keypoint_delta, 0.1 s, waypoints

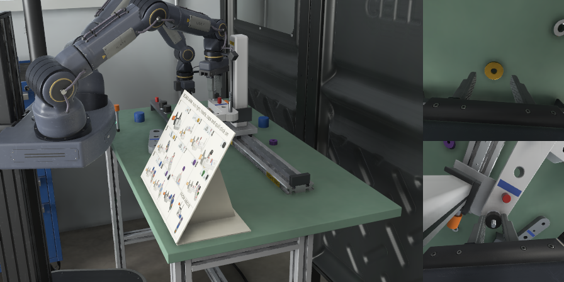R 3 481 1785, 0 100 0, -62 0 -79, 28. L -114 614 2072, 0 100 0, 33 0 -94, 63. Base. Camera 664, -1 34 94, 100 2 0

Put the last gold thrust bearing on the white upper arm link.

R500500500498500486502500514 L500500500500501500500501500 B501499500
